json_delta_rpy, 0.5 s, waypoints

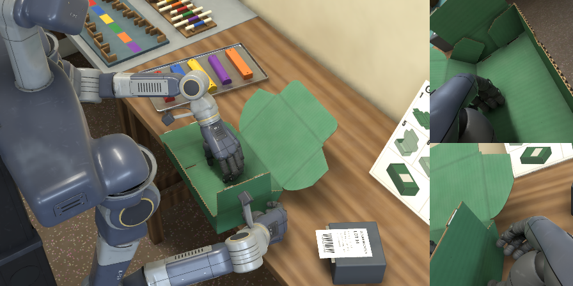R 417 -154 53, 15 82 -55, 96 -26 -11, 45, tips 11 17 125, 22 79 126, 4 75 125, -13 75 122, -28 77 109. L 429 36 17, 1 0 -100, -4 100 0, 58, tips 15 -9 124, 20 -81 125, 4 -83 125, -12 -85 122, -27 -87 109. Base. Camera -173 -942 1259, 37 61 -70, 84 -54 -3

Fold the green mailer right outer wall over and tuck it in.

{"right": {"position": {"x": 16.1, "y": -0.6, "z": -1.0}, "rotation": {"roll": -0.2, "pitch": 1.9, "yaw": -3.1}, "grip": 0.39, "thumb": {"thumb_x": 9.7, "thumb_y": 5.5, "thumb_z": -1.1}, "index": {"index_x": -0.8, "index_y": -4.6, "index_z": 0.0}, "middle": {"middle_x": 0.0, "middle_y": 0.6, "middle_z": -0.6}, "ring": {"ring_x": 0.0, "ring_y": -0.2, "ring_z": 0.0}, "little": {"little_x": 0.1, "little_y": 0.3, "little_z": 0.1}}, "left": {"position": {"x": -2.1, "y": 1.2, "z": -12.8}, "rotation": {"roll": -0.3, "pitch": 0.4, "yaw": -0.3}, "thumb": {"thumb_x": 0.2, "thumb_y": -1.4, "thumb_z": 0.4}, "index": {"index_x": 0.8, "index_y": -2.1, "index_z": 0.4}, "middle": {"middle_x": 0.0, "middle_y": 0.0, "middle_z": 0.7}, "ring": {"ring_x": 0.0, "ring_y": 0.2, "ring_z": 0.0}, "little": {"little_x": -0.4, "little_y": 0.7, "little_z": 0.0}}, "base": {"forward": -0.2, "left": -0.2, "turn_left": 0.0}}
